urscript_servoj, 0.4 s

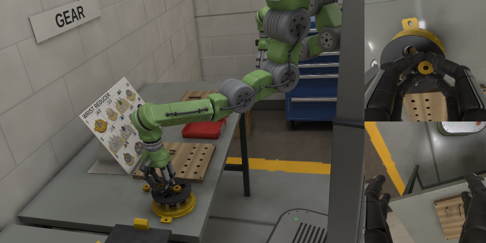R joints 31 -36 89 65 106 164 -15, 377 -371 144, 0 0 -100, 0 100 0, 126, tips 18 -74 147, 18 74 147, -18 74 147, -18 -74 147. L joints 57 11 58 31 136 125 -92, 362 623 67, 0 0 -100, 99 15 0, 0, tips 19 6 145, 18 -6 145, -18 -6 146, -18 5 146. Torso joints 777. Base. Camera -291 1336 761, 54 -72 -44, -83 -54 -14
servoj([0.5350, -0.6288, 1.5498, 1.1397, 1.8454, 2.8630, -0.2609]) # right
rq_move(0) # right
set_thumb([0.018, -0.074, 0.147]) # right
set_index([0.018, 0.074, 0.147]) # right
set_middle([-0.018, 0.074, 0.147]) # right
set_ring([-0.018, -0.074, 0.147]) # right
servoj([0.9868, 0.1984, 1.0095, 0.5364, 2.3801, 2.1731, -1.5974]) # left
rq_move(255) # left
set_thumb([0.019, 0.006, 0.145]) # left
set_index([0.018, -0.006, 0.145]) # left
set_middle([-0.018, -0.006, 0.146]) # left
set_ring([-0.018, 0.005, 0.146]) # left
set_torso([0.777])
set_base([0.000, 0.000, 0.0000])

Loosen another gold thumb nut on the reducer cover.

servoj([0.5352, -0.6300, 1.5499, 1.1412, 1.8455, 2.8626, -0.2607]) # right
servoj([0.9879, 0.2236, 0.8803, 0.6978, 2.3255, 2.2603, -0.6967]) # left
set_thumb([0.019, -0.002, 0.141]) # left
set_index([0.018, 0.007, 0.139]) # left
set_middle([-0.018, 0.008, 0.138]) # left
set_ring([-0.018, -0.009, 0.139]) # left
set_base([0.000, 0.000, -0.0002])
